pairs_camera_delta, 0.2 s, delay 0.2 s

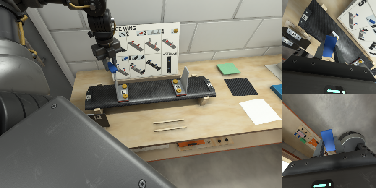R 668 378 491, 0 62 79, -35 74 -58, 31. L -143 -130 635, 0 62 79, 80 -47 37, 31. Base. Head 36 52. Camera 685, 0 -62 -79

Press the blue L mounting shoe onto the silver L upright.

R: position x=+0 y=+0 z=+0 grip=-30 | L: position x=+56 y=+25 z=-4 rotation rx=+0.0 ry=+17.7 rz=+22.0 grip=-31 | base forward=+0 left=+0 turn_left=+0.0
